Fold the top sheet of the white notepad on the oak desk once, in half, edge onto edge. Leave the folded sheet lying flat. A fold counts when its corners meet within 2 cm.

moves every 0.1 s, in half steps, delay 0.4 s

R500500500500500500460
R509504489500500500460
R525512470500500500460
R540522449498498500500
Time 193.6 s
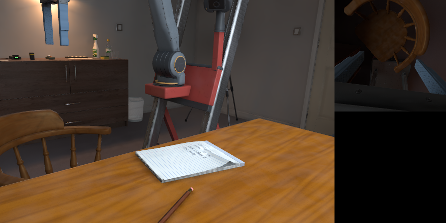C514 R411506480500600500436500577128e481424557

R552528432498496500460
R558532425498498500460
R563534423498498500460
R560532425498498500460
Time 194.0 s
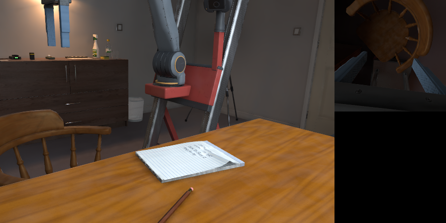C514 R414508475500600501436500577103e482424556

R561532423496498498460
R561532423496498498478
R561532423498498500500
R561534423498496500500
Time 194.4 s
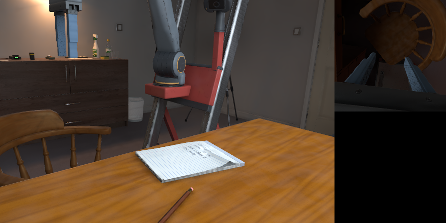C514 R429516457500600500434500575050e482427546

R561534423
R561532423496498500500
R561532423496498500500
R558532425496498500500
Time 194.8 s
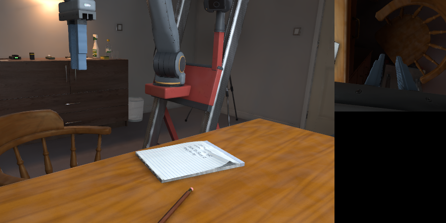C514 R440522442500600499433501574028e483430538

R559534423498496498500
R560532425498496498500
R561534423496498500500
R560532425496498500500
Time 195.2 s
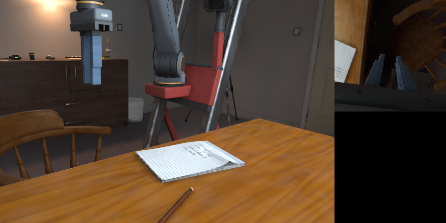C514 R454529425500600497432502573028e485435527

R561534423
R560534425498498500500
R561534423496496500500
R558532425
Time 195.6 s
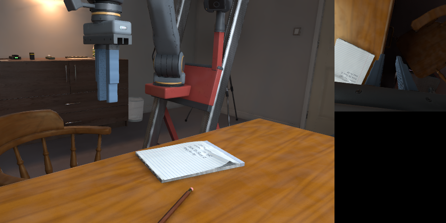C514 R467537408500600496430503571028e488444513

R558534425498498500500
R558534427498498500500
R551530436496498500500
R540522447
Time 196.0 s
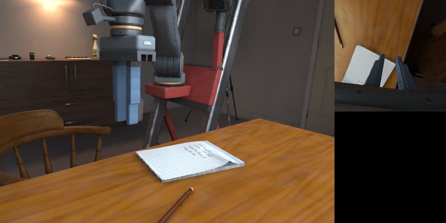C514 R480544391501600495428504570028e492457500

R531516460498498498500
R516510477
hold
R500500498
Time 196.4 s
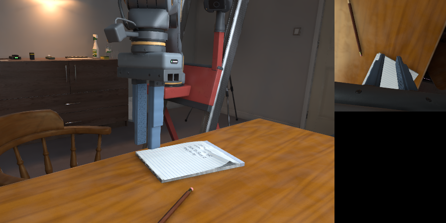C514 R493551374500600494427504569028e498480484

R500500500
hold
R502510496498490504500
R505528488497474508500
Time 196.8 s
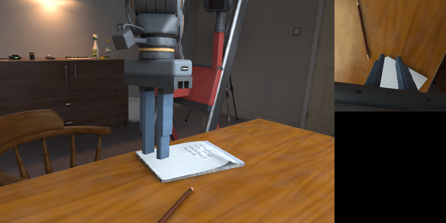C514 R495553372501600494427505568028e499487481

R509540487497466508500
R513544485500464506500
R513538491500464506500
R510536497501466506500
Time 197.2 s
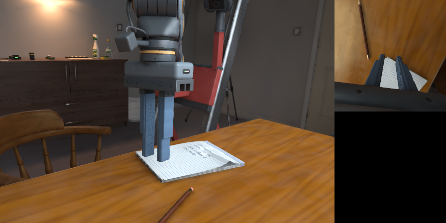C514 R496555371500600493423504564028e499487482

R504520504502476502500
R501514514506488499500
R500502520508496497500
R503500516508500497500
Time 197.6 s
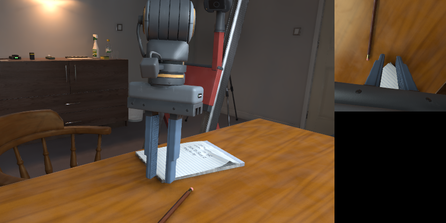C514 R498564368497600492409501540028e501492480

R501498510
R501496506
R502494504500500498500
R502490502500500494500
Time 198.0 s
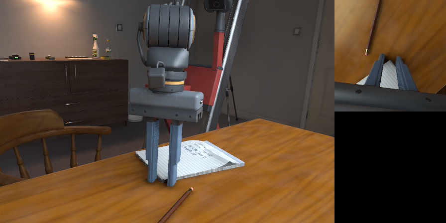C514 R499566372499600497405500532028e501493479

R500486504501502488500
R499486508501506482500
R501482510504510478500
R505480512506514476500
